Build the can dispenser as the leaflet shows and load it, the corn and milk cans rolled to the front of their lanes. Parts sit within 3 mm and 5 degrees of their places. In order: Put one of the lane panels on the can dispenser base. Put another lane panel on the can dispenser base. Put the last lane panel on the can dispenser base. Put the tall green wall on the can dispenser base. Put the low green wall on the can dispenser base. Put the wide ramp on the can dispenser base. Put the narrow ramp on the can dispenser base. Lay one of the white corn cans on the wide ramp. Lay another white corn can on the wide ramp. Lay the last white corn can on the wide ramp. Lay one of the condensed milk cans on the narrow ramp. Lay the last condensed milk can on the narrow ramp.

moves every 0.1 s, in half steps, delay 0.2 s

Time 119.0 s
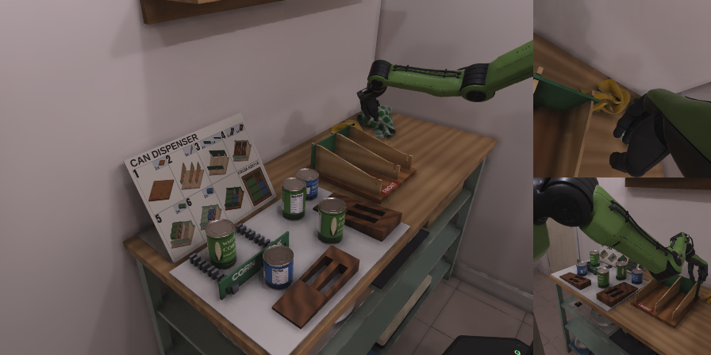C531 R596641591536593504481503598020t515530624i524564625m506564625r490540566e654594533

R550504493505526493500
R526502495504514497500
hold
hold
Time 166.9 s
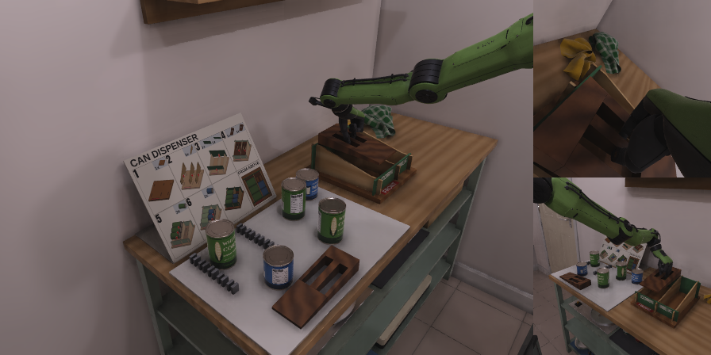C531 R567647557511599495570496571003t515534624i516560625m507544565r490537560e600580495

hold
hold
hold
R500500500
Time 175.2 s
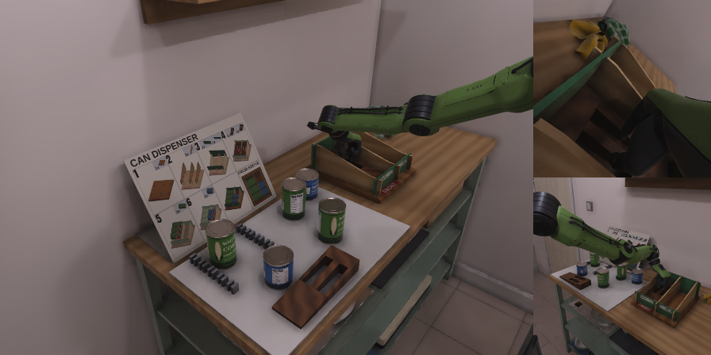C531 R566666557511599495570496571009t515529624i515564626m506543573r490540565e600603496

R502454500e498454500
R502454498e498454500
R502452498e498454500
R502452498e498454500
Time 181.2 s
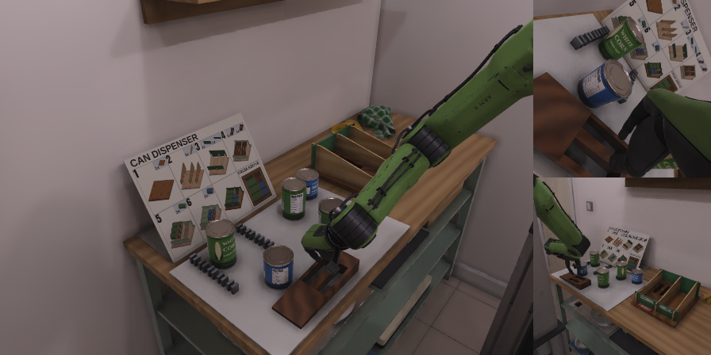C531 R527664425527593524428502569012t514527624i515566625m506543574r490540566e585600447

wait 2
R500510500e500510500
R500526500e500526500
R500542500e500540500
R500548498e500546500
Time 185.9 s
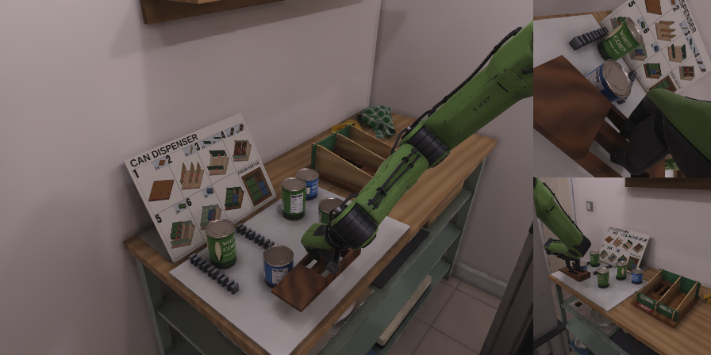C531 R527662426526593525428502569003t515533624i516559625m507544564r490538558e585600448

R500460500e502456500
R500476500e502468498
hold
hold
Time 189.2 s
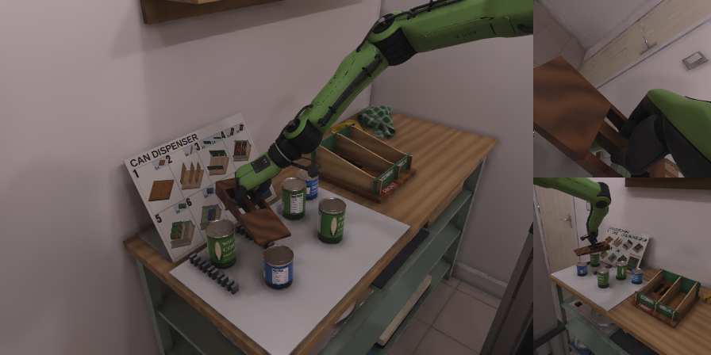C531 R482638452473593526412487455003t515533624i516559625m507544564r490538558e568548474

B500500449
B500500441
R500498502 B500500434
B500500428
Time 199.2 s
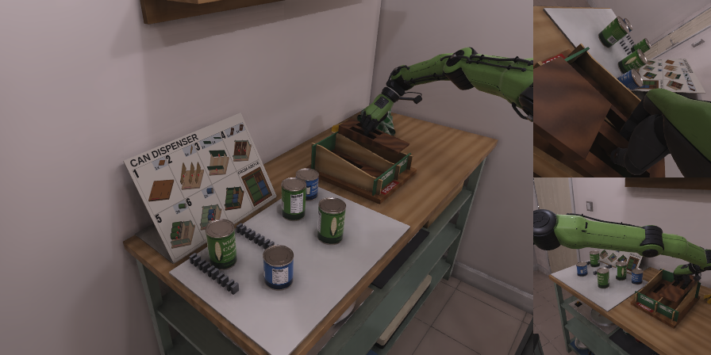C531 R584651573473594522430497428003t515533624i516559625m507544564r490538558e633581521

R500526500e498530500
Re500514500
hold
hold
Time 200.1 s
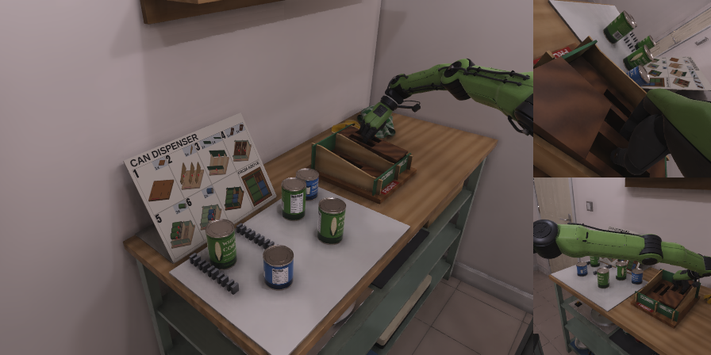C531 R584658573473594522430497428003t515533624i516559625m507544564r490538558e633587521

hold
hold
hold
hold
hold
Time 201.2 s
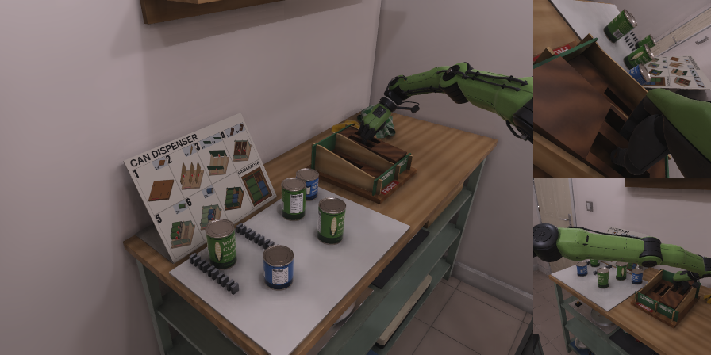C531 R584661574473594522430497428003t515533624i516559625m507544564r490538558e632592521

hold
hold
hold
R500500500
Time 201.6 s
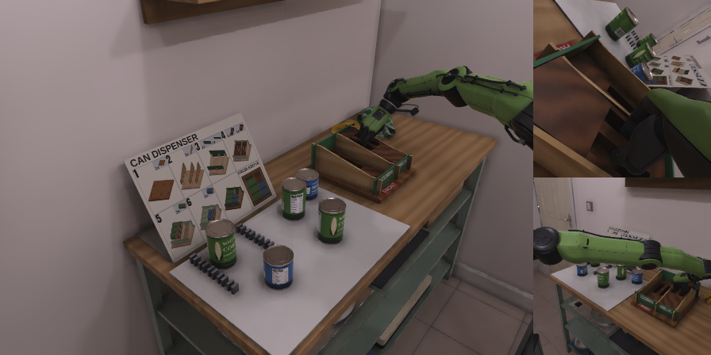C531 R584661574473594522430497428003t515533624i516559625m507544564r490538558e632592521

R500510500e500514500
R502526498e500530500
R500542500e502540500
R500546500e502544500
R500542500e500544500
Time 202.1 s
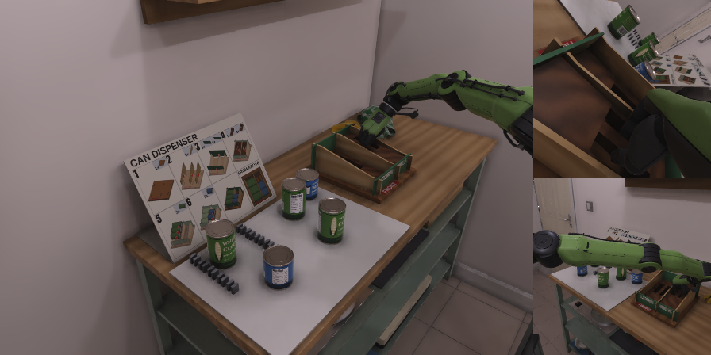C531 R584665574473594522430497428003t515533624i516559625m507544564r490538558e632595521

R500530500e498538500
Re498522500
R502502500
hold
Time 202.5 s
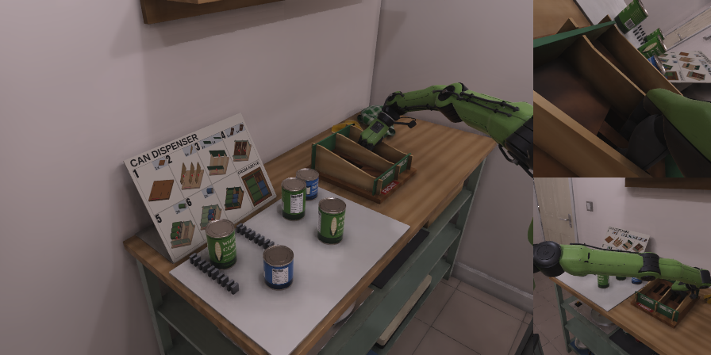C531 R584674574474594522430498428003t515533624i516559625m507544564r490538558e632604521

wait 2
Rt502519493i503480492
Rt500501500i500499500
R500498500t500499500i500501500
Rt500498500i500503500
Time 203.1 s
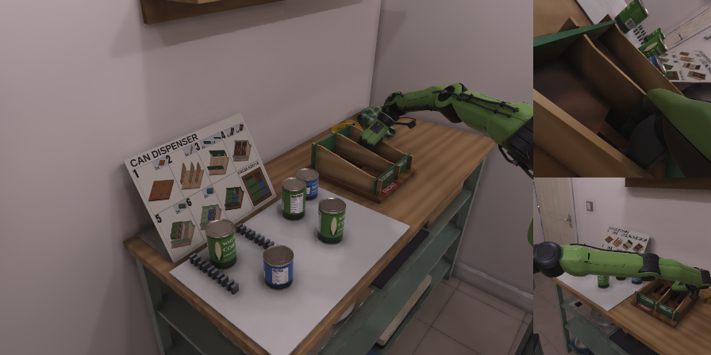C531 R584674574474594523430498428005t515533624i515560626m507544564r490538558e632604521

Rt500498499
hold
hold
hold
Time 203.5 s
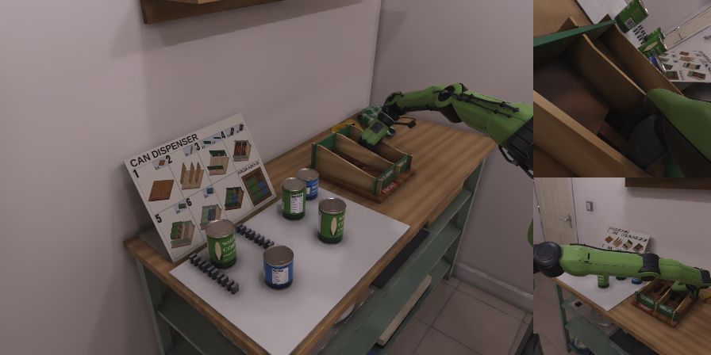C531 R584674574474594523430498429008t515530624i516563626m507544564r490538558e632604521

R504498499t500499500
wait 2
R504496499
R504486499e500490500
R504470499t499498499e500476500
R504456499e500462500
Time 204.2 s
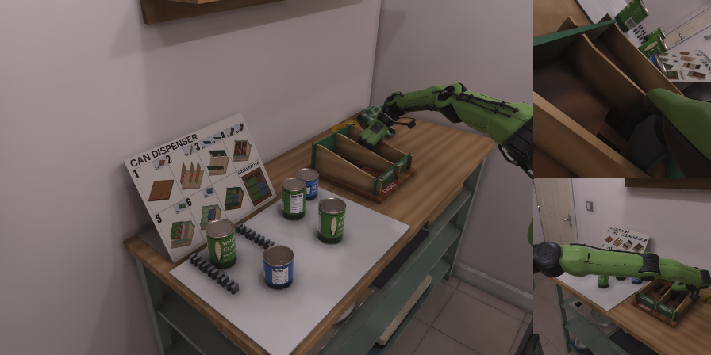C531 R584674574474594523430498429008t515530624i516563626m507544564r490538558e632604521

R504446497t499498499e498456500
R504442497t499499500e498454500
R499446496t500501501m500501503r500501503e498454500
R497450496m500500504r500501505e498456500
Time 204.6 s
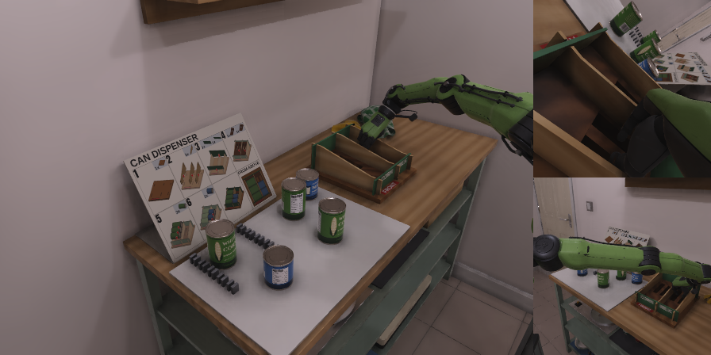C531 R584665574474594523430498429009t515529623i516563626m507544564r490538558e632597521

R499454496r500502506e500456500
R502456498m500497505e500456500
R502454498m500498504r500501503e500456500
R500452498m500499504e500456500
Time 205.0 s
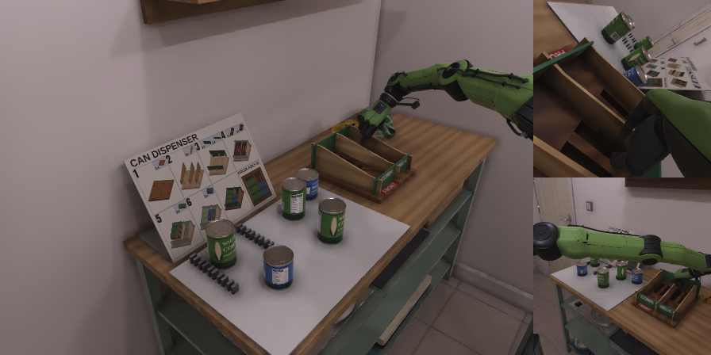C531 R584654574473594522430497428009t515530624i516563626m507544567r490539563e632586521

R500452498e500456500
R500456498e500456500
R502466498m499501501e504458499
R502480498m499501501e504474499
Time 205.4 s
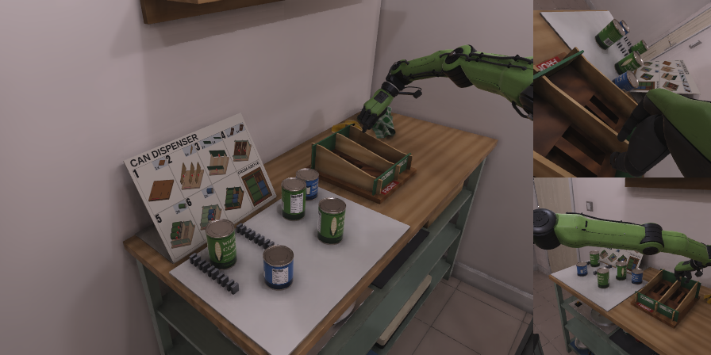C531 R584645574473594522430497428008t515530624i516563626m507542572r490540566e632577521

Rm500501501
Rm500501502
hold
hold
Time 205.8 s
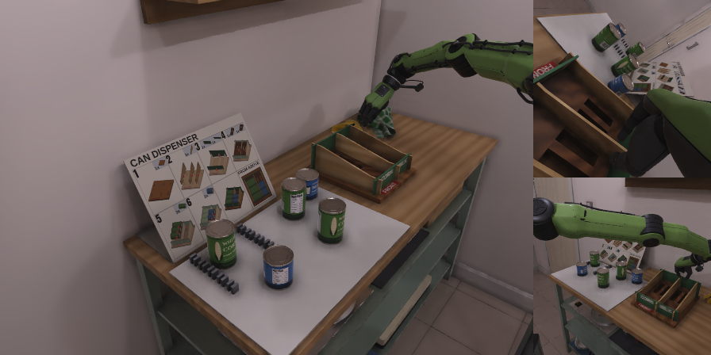C531 R584640574473594522430497428008t515530624i516563626m506543573r490540566e632571521

hold
Rt500500501i500501500
Rt500493502i500510502m500501507
Rt500479503i501523502m499507527
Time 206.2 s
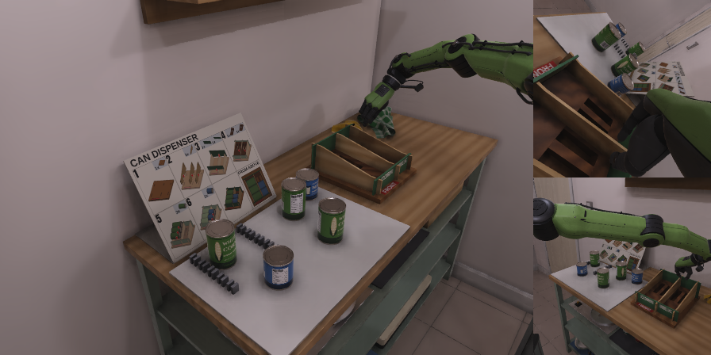C531 R584640574473594522430497428009t515530624i516563626m506543575r490540566e632571521

Rt500466500i504532500m498533545
Rt501466497i507531497m498553541
Rt501477496i506519497m501549522
Ri504510498m502533505
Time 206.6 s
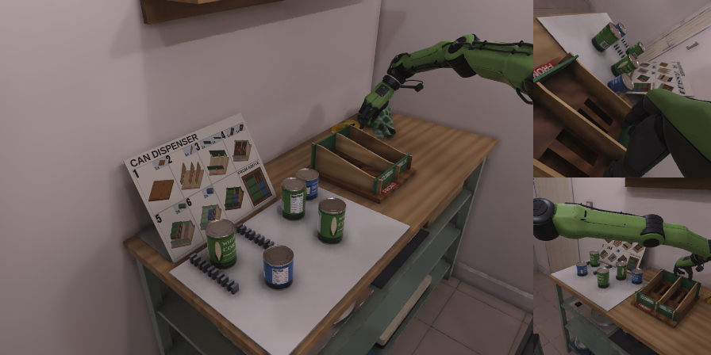C531 R584640574473594522430497428057t514504626i518591627m505561613r490540566e632571521

Rt500496499i502503499m502516500
hold
R497500496498502500500t500505502i501496501m500497500
R480506477489506498500t500514503i500495501m500494500
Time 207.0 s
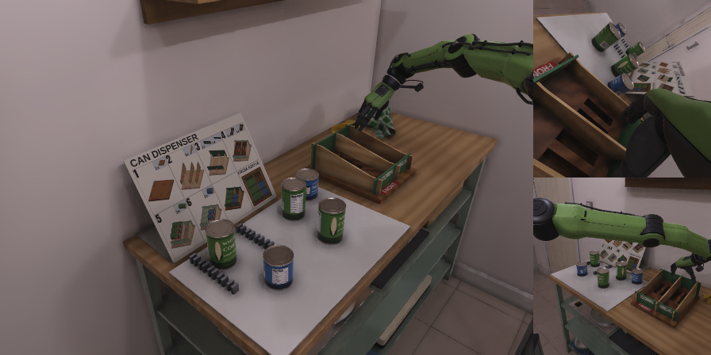C531 R584640574473594522430497428096t515488623i523604625m506606625r490540566e632571521

R459514454479510494500t500502501i500498500m500498500
R441518433468516492500t500509502i499500500m500496500
R432520417461522489500t500521502i500494501m500489500r500500498
R430520405459524489500t500501500i500505499m500498500r500500501
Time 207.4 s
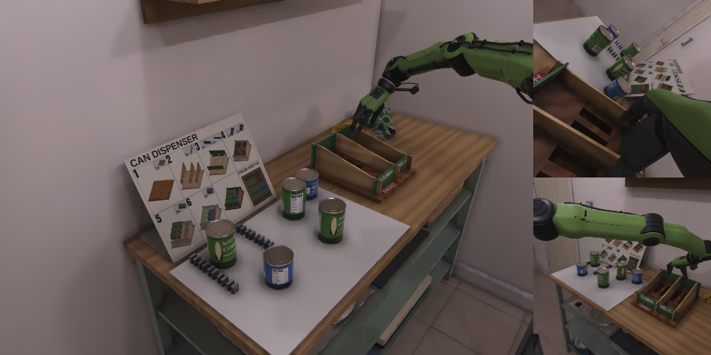C531 R576642565478597510425490435089t515495625i523596627m506602625r490540566e631569521

R431518401461522489500t500510501i500499500m500494500r500500499
R452510423470516491500t500485497i501509497m500506500r500500501
R479502463
R497500492
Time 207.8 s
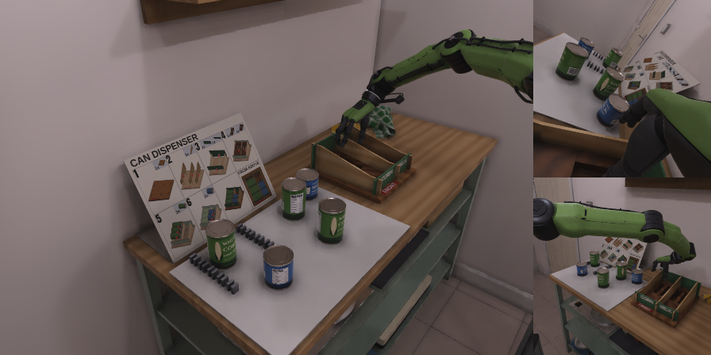C531 R564646547486598488415482450073t515506627i523593628m506595626r490540565e629568521

Rt500495499i501506498
hold
hold
Ri500505498
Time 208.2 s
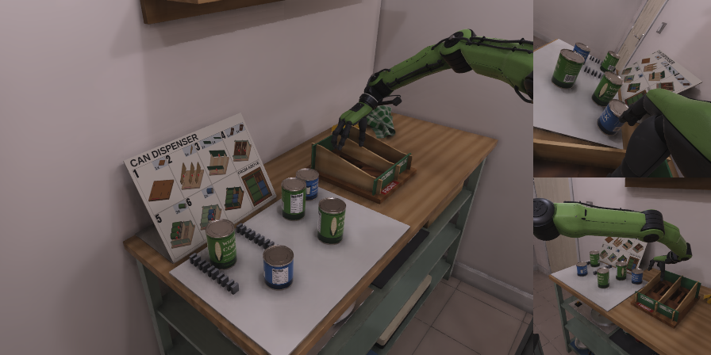C531 R562646545486598485414481452090t515493624i524596627m506600626r490540566e628568521

hold
hold
R502500502
hold
hold
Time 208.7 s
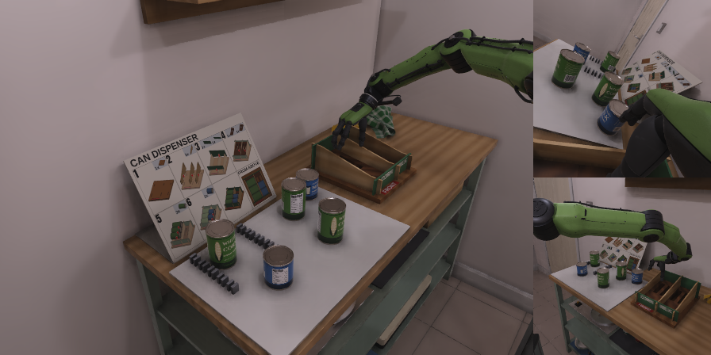C531 R562646545486598485414481452090t515493624i523597627m506600626r490540566e628568521

hold
R488500488496504499500
R475500474493508497500
R468500457487510494500
R466500447482512493500
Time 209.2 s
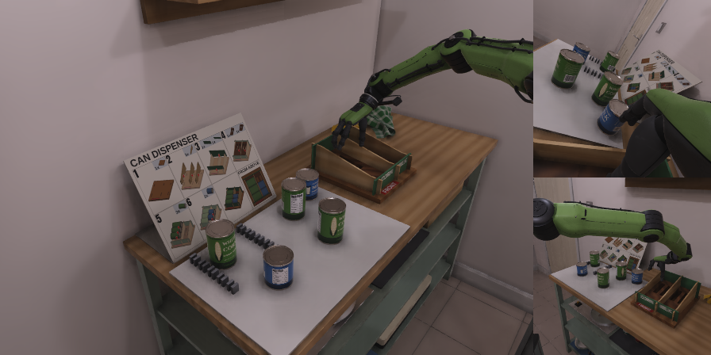C531 R562646544486598484414481453090t515493624i523597627m506600626r490540566e628568521

R467502439479514494500
R470506434479516494500
R471508430479516494500
R478504447483512497500
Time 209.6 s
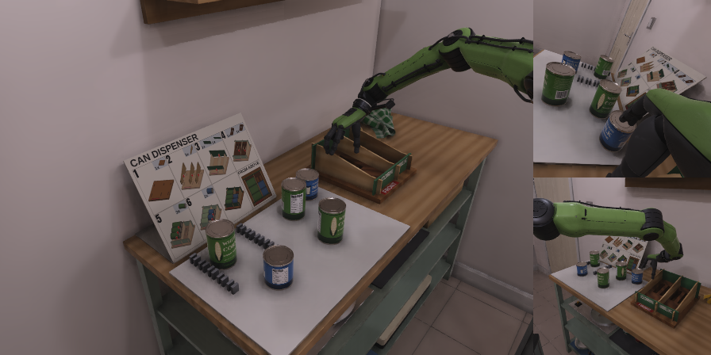C531 R554647531490595472409480465090t515493624i523597627m506600626r490540566e627567521

R490502475
hold
R500500500
hold
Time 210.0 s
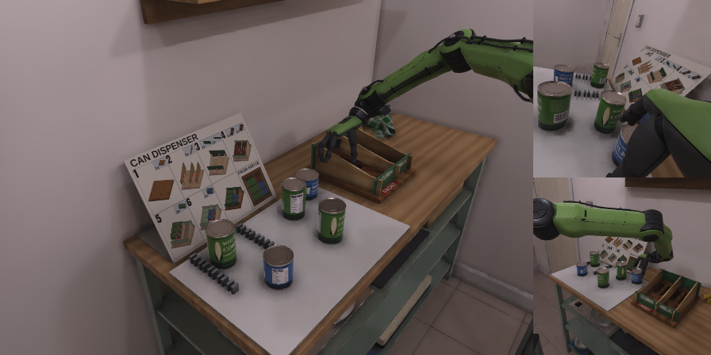C531 R550647522490593464406479473090t515493624i523597627m506600626r490540566e628567521

R499500496
R495498483494504499500
R488498466487508496500
R483500450483512495500
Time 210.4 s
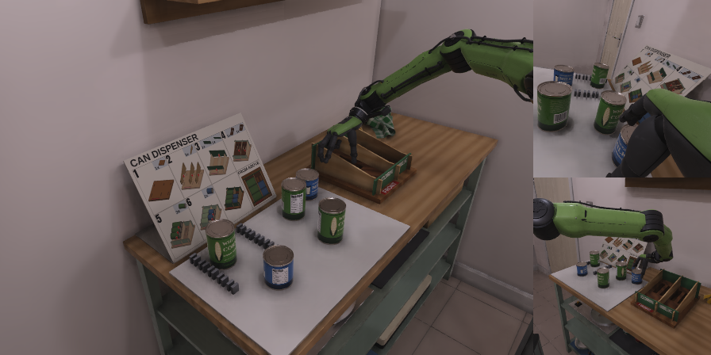C531 R550648522489593464406479473090t515493624i523597627m506600626r490540566e628567521

R479500439481514495500
R478498433479516494500
R477494431477516494500
R479492431477518494500
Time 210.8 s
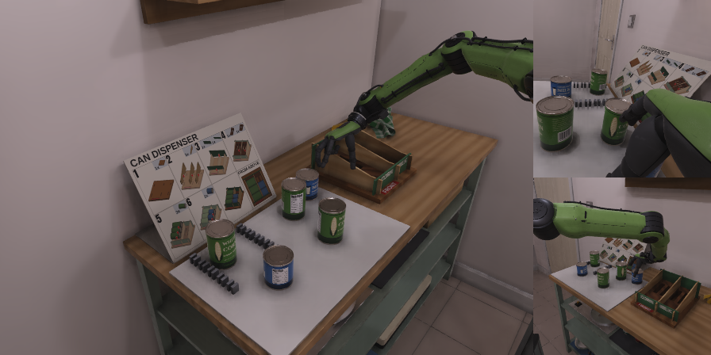C531 R546647510489587452403480485090t515493624i523597627m506600626r490540566e629569521

R482490432477518494500
R483490438479518494500
R486494444482518493500
R491496449482518491500
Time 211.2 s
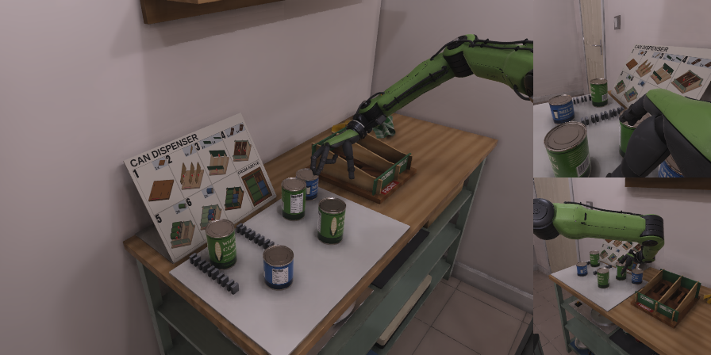C531 R541645496486578440401483501090t515493624i523597627m506600626r490540566e631572521

R491494451482518493500
R492492455482518493500
R495494472489512496500
hold
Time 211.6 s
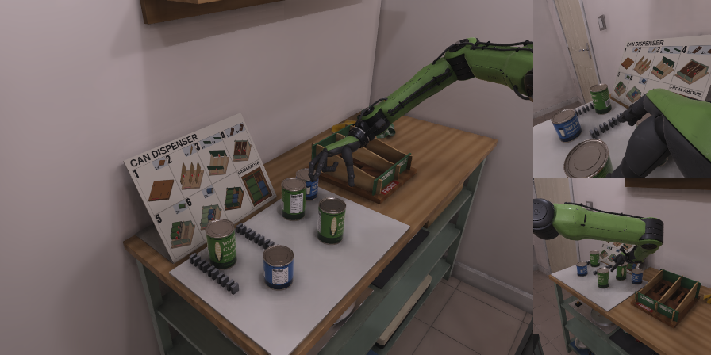C531 R539644486482572433402489514090t515493624i523597627m506600626r490540566e632573521

hold
R502500500
hold
R501500492498502498500
R501496461487514494500
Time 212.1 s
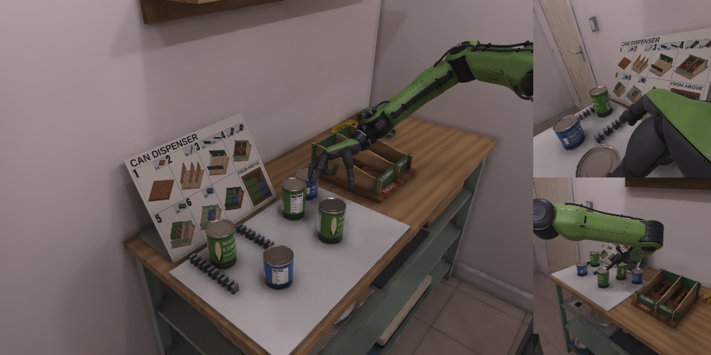C531 R539644483480569430402492520090t515493624i523597627m506600626r490540566e633574521

R502492433478526490500
R503492447482520493500
hold
hold
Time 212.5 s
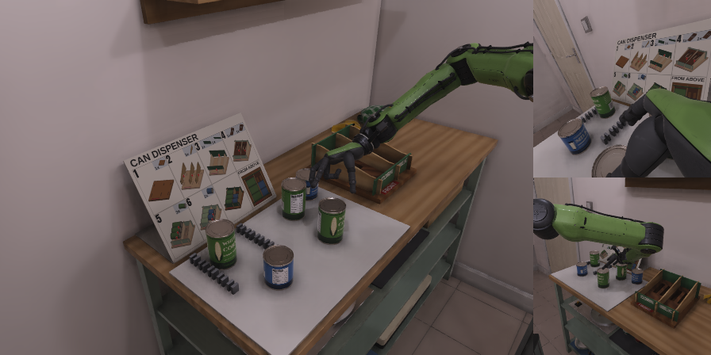C531 R539643473475562426405500532090t515493624i523597627m506600626r490540566e635578520

hold
hold
R499494494
R499492492500500498500
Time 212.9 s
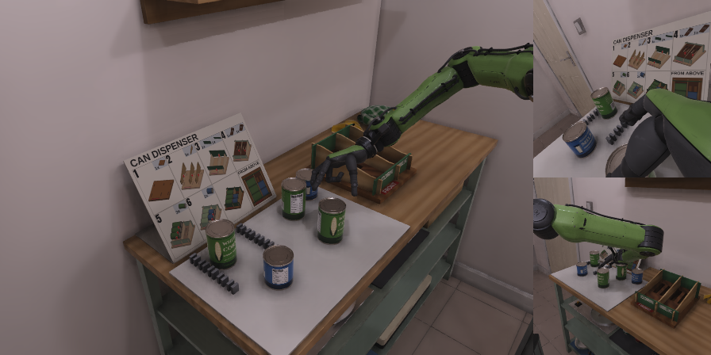C531 R539642473474561425406500533090t515493624i523597627m506600626r490540566e635578520

R499494494
hold
hold
hold
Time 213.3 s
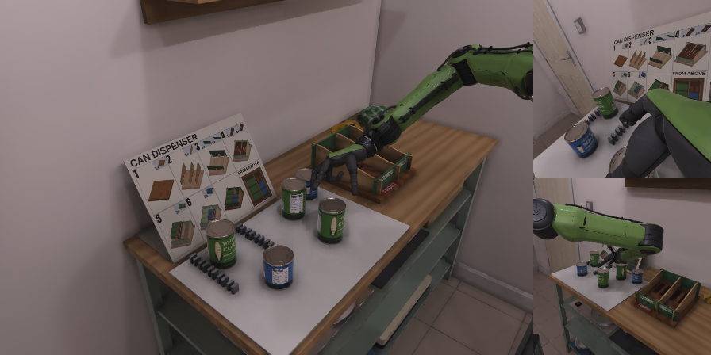C531 R539641472475562425406501533090t515493624i523597627m506600626r490540566e634577520

R500502500
R500514500e500516500
R500530500e500532500
R498544500e502544500
R498554500e506554499
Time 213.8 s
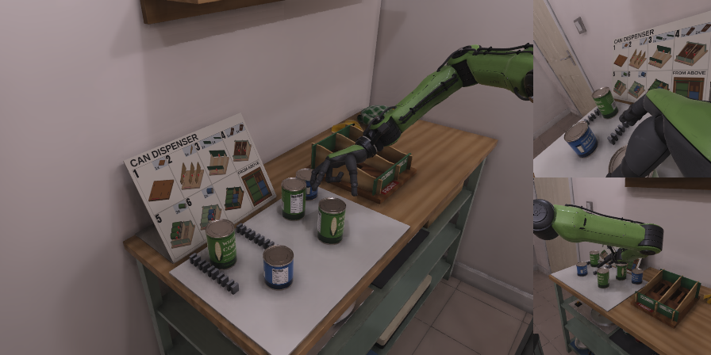C531 R539643472475562425406501533090t515493624i523597627m506600626r490540566e634578520

R498554498e508554499
R498550498e504550499
R495550497e502548500
R496548499e500546500
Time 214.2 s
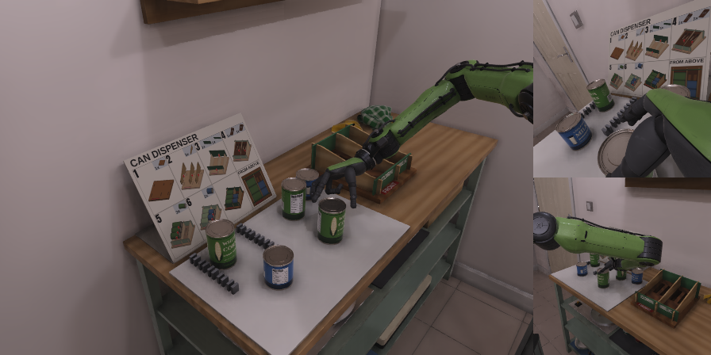C531 R539653472474562426406501534090t515493624i523597627m506600626r490540566e635589520

R495550497i500504498e502546500
R497546496i500505498e500544500
R497536496i501505497e492536501
R495520497i501506497e492518501
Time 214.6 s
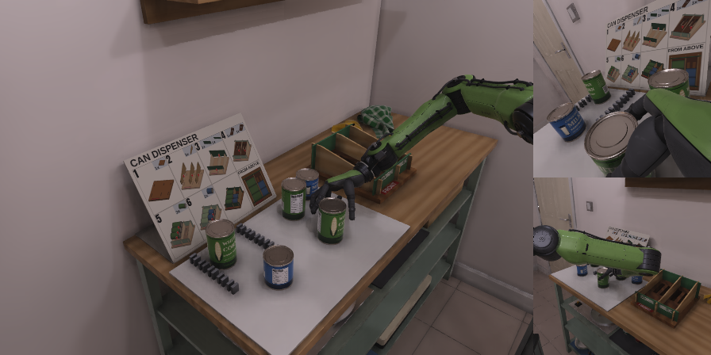C531 R539663472474562426406501534091t515493624i523598627m506600626r490540566e635599520

R498506498i501506496e498506500
Ri500503498
Ri500499500
hold
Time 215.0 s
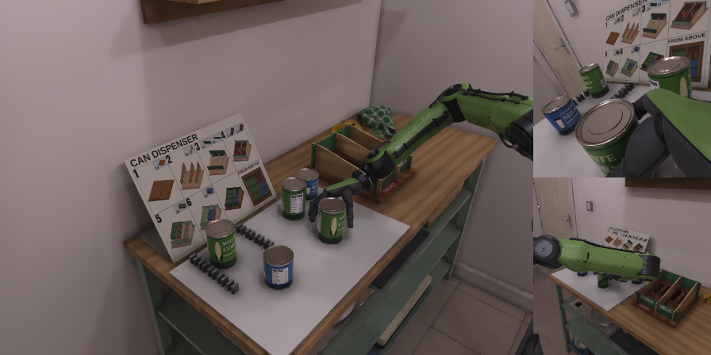C531 R538668472475561425406501533093t515493624i524602625m506600626r490540566e634603520

Ri500496501
R500500500t500509500i500488500m500491500
Rt500512500i500488500m500489500
Rt500511500i500489500m500489500
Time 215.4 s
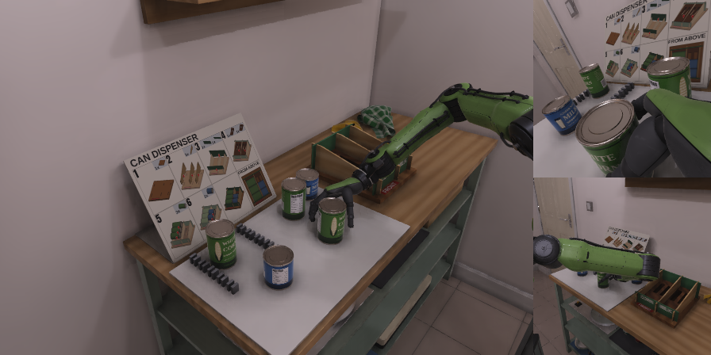C531 R538668472475562425406501533092t515493624i524601626m506600626r490540566e634604520

Rt500509500i500496500m500495500
Rt499500500i499500500m500500499
Rt500518499i499492500m500492499r500500499
Rt502535495i499483499m500483497r500500497
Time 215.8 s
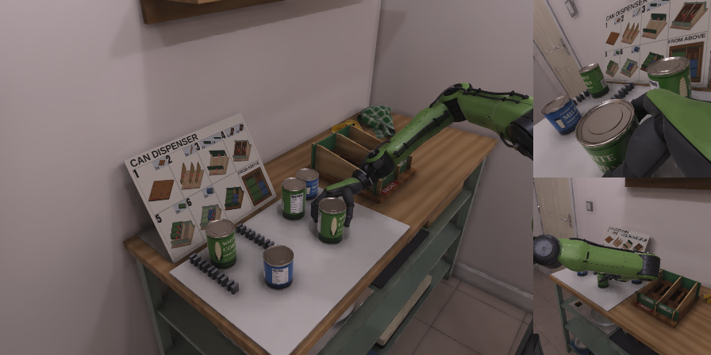C531 R538668472475562425406501533071t515504625i524590625m506590625r490540566e634603520

Rt503546490i499476498m499478496
Rt503544491r500500497
Rt503546489i498475497m499476495r500500497
hold
Rt504545489r500500497
hold
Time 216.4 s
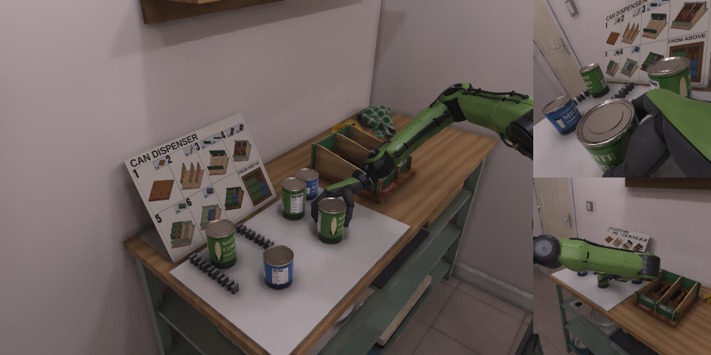C531 R538668472475562425406501533067t515507625i524588625m506589625r490540560e634603520

Rt503540492i498478498m500479497r500501497
Rt502534495i499482499m500482498
Rt502528496i499485499m500485498r500501498
Rt501524498i499487500m500487499r500499500
Rr500497501
hold
Rr500498501
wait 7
R502492500e502494500
R502482500e502482500
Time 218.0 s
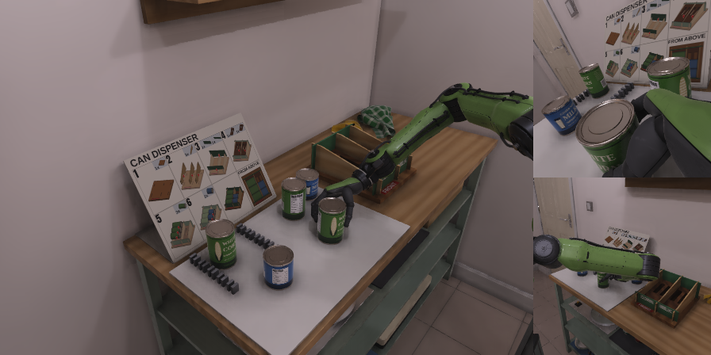C531 R538668472475562425406501533068t515506625i524588626m506589625r490538559e634603520

R500468500e500470500
R500458498e498460500
R500446500e494448501
R502440500e492444501
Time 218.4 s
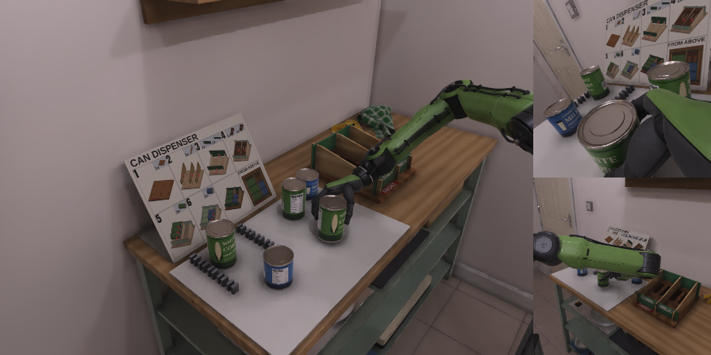C531 R538665472475562425406501533068t513505625i524588626m506589625r490538559e634600520

R502442500e494448501
R504446501e498452500
R506450501e500456500
R506448501e498454500
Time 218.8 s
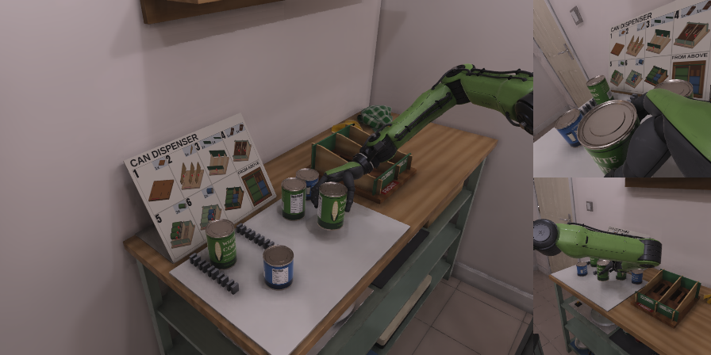C531 R538654472476561425405502532068t513505625i524588626m506589625r490538559e633589520

R506448501e498454500
R504450501e500456500
R506448501e500454500
R506446501e498454500
